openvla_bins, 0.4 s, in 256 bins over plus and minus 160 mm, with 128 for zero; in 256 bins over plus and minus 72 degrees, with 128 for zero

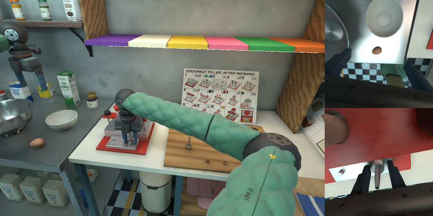R -143 149 768, -1 87 49, 99 6 -10, 35. L -557 -95 737, -1 87 49, 95 16 -28, 110. Base. Camera 551, 1 -87 -49

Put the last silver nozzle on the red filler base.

128 114 120 128 128 128 82 128 128 128 128 128 128 255 128 128 128
